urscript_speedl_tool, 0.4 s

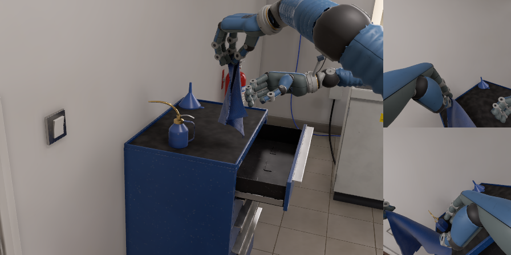R 280 493 1591, -72 34 -61, -65 0 76, 50, tips 26 37 198, 37 113 199, 7 113 199, -22 114 194. L 156 309 1456, -15 90 42, 76 38 -52, 0, tips 26 -63 198, 37 -85 201, 7 -80 198, -22 -81 194. Camera 840, 1 37 93, 100 -4 0

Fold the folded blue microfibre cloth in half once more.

speedl(in_tool([0.000, 0.000, 0.000, 0.00, 0.00, 0.00]), a=5) # right
rq_move(173) # right
set_thumb([0.000, 0.000, 0.000]) # right
set_index([0.000, 0.000, 0.000]) # right
set_middle([0.000, 0.000, 0.000]) # right
set_ring([0.000, 0.000, 0.000]) # right
speedl(in_tool([0.000, 0.000, 0.000, 0.00, 0.00, 0.00]), a=5) # left
rq_move(255) # left
set_thumb([0.000, 0.000, 0.000]) # left
set_index([0.000, 0.000, 0.000]) # left
set_middle([0.000, 0.000, 0.000]) # left
set_ring([0.000, 0.000, 0.000]) # left
